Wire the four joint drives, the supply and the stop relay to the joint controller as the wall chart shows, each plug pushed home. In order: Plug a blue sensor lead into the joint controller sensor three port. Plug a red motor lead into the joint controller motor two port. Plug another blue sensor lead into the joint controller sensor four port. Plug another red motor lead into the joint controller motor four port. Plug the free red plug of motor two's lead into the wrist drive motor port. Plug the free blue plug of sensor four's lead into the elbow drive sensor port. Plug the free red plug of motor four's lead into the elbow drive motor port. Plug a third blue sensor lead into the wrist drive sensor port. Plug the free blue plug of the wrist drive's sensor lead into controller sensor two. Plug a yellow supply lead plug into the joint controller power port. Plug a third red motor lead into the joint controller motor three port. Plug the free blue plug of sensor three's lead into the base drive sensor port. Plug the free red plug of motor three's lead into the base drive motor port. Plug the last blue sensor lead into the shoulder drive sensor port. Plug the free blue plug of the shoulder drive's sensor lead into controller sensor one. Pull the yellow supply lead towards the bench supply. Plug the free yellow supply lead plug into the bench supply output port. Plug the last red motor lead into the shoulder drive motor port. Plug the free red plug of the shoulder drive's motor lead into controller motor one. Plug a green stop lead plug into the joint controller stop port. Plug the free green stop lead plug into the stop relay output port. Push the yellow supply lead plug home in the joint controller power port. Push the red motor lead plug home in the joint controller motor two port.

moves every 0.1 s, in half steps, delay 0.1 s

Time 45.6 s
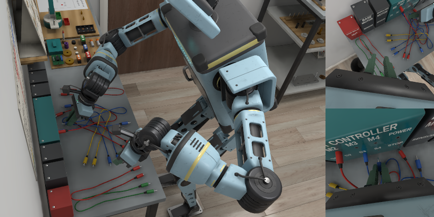C546 R439770475451585482465499594010e472733562 L492734415453586519538500593023e586694371

R480498501
R481500499
R484500496
R487498495499498502500
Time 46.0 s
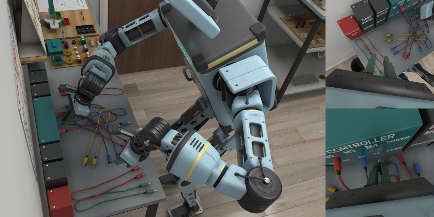C546 R435770475451585483465499594010e472732561 L492734415453586519538500593023e586694371

R486498493
R485500495
R483500494
R481498493
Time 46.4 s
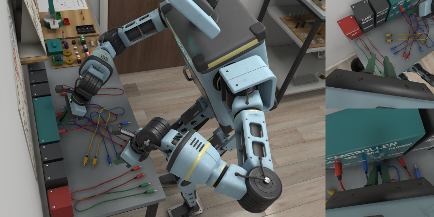C546 R432769474451585482464499593010e471732560 L492733415453586519538500593023e586694371

R479498492
R477498492496500505500
R481498493
hold
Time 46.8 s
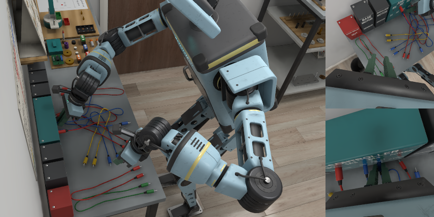C546 R431769474451585482465499593010e471731559 L492733415453586519538500593023e586694371

R483498494499500504500
hold
hold
R494498498
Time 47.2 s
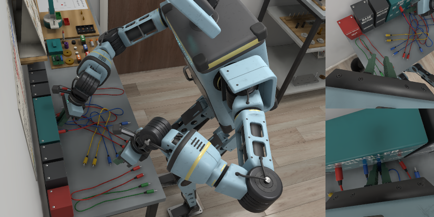C546 R431769474451586483465499594010e471731559 L492733415453586519538500593023e586694371

R503500503497500503500
R506500502
R506498502
hold
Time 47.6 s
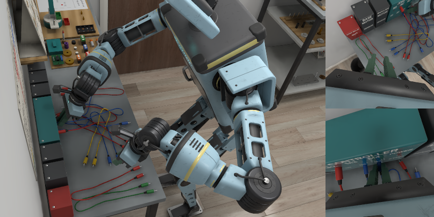C546 R431769474450585481465500594010e471732560 L492734415454586519538500593023e586694371

hold
hold
R504498501501500498512
R502498501
hold
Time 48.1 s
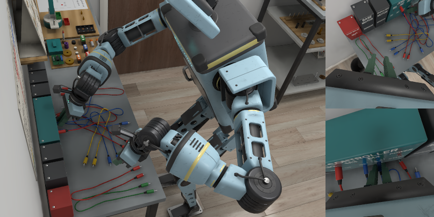C546 R431769474451585481464500593023e471732560 L492734415453586519538500593023e586694371

hold
hold
hold
hold
R508486503
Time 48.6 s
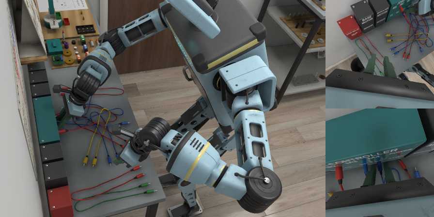C546 R431769474451585482465500593022e471732560 L492734415454586519538500593023e586694371

R515468505e491486507
R523452508
R526444510
R528438510
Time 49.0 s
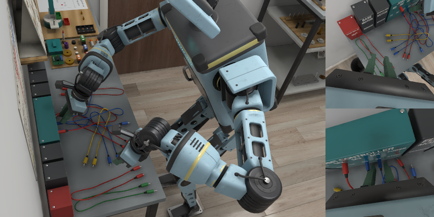C546 R435761475451585481464500593022e470729562 L492734415453586519538500593023e586694371

R526440516502502501500
R511448540500508500500
R494460568501516498500e488486545
R475482591501522498500e492492563
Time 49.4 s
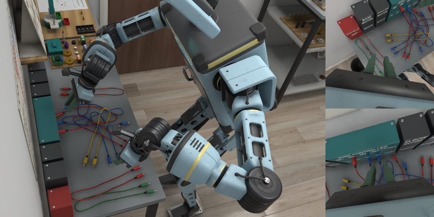C546 R439749482450585484468500595022e467726567 L492734415453586519538500593023e586694371

R462500603501524498500e499500574
R458508608501526498500e504502578
R457508606501526498500
R461520596501524498500
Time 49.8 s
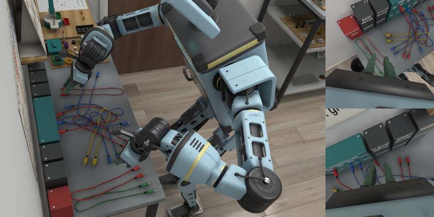C546 R431748505449586493487500599022e468726584 L492734415454586519538500593023e586695371

R467536584501522498500
R479554556501516498500
R489562526500508500500
R495556509502504501500e512516509
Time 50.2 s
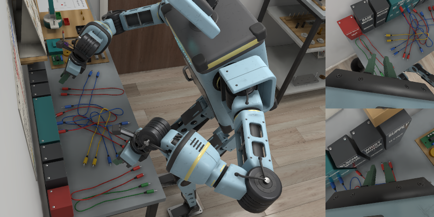C546 R425758520450586500501500600022e472730593 L492734415453586519538500593023e586695371

R499544502e508510503
R500524500
L500500500
R501500498
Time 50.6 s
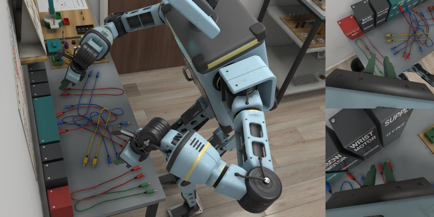C546 R424765521449586502502499600022e473731593 L492734415453586519538500593023e586694371

hold
R500500500
hold
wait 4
R503514497498492499500
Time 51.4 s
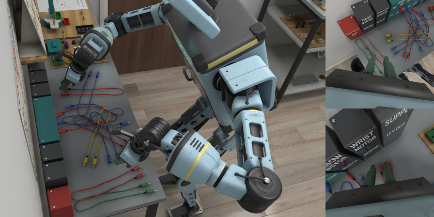C546 R424765520449586502502499600022e473731593 L492734415453586519538500593023e586694371

R506528494498484499500
R508536496500486500500
R505538498500492500500
R501534498500496500500
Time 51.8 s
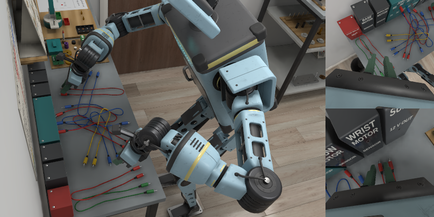C546 R425772520450586497493500600022e475733595 L492734415453586519538500593023e586694371

R500526500
R500512500
hold
hold
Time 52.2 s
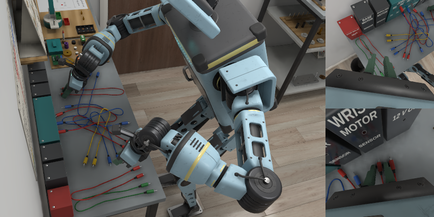C546 R425776519450586496492500600022e476735595 L492734415453586519538500593023e586694371

R500500500500500500477
hold
hold
hold
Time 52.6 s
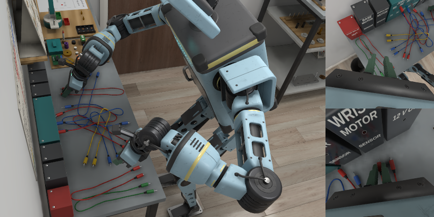C546 R425776519450586496492500600010e476735596 L492734415453586519538500593023e586694371

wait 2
R500482500
R500460500
R498444499e484476503
R500434500501498498500
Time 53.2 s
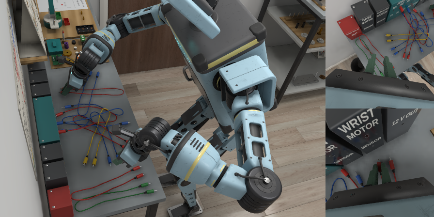C546 R425770519450586496492500600010e474732596 L492734415454586519538500593023e586695371

R501430496
R505430487500496500500
R518442457499492502500
R534456425499488502500
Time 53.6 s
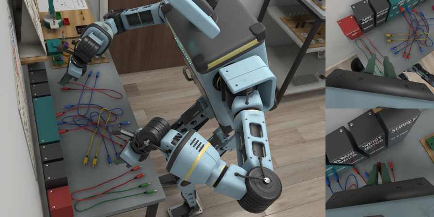C546 R426755517450586494489500599010e470727592 L492733415453586519538500593023e586695371

R542472402501484503500e481494423
R545486393501482504500e486496416
R548494392499482504500e495502415
R545500395497482503500e500502417
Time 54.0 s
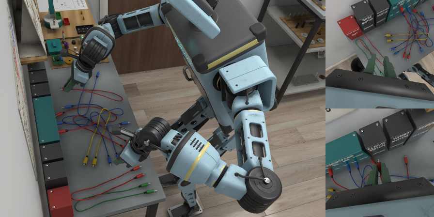C546 R436750496449585488477499597010e468727574 L492734415454586519538500593023e586695371

R526516405499484502500
R507536422499486502500
R490540452
R482534481497496501500
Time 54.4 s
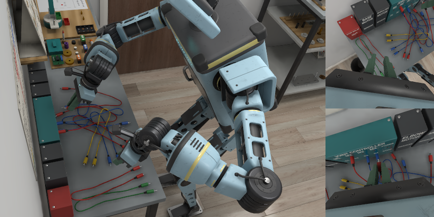C546 R441755476449584482466499594010e469728561 L492734415454586519538500593023e586694371

R487520495
R496508499500498500500
hold
R500500500
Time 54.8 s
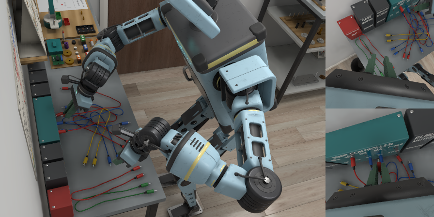C546 R438758475449584481465500594010e470729561 L492733415454586519538500593023e586694371

hold
hold
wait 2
R490500503
R483498505500502500500
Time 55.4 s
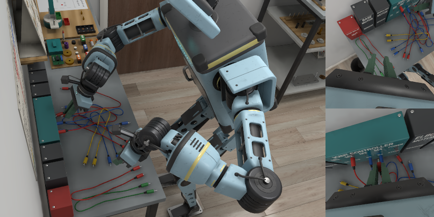C546 R437758475449584481465500594010e470729561 L492734415453586519538500593023e586694371

R482498502
R484500498
R484500496
R487498495
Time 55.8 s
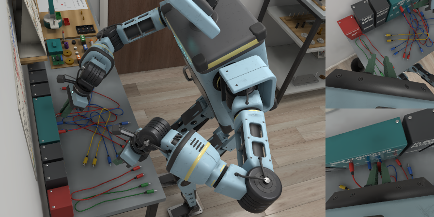C546 R434758475449584482466500594010e469728561 L492734415453586519538500593023e586694371

R487498495
R487500495
R484498496
R482498496499500504500
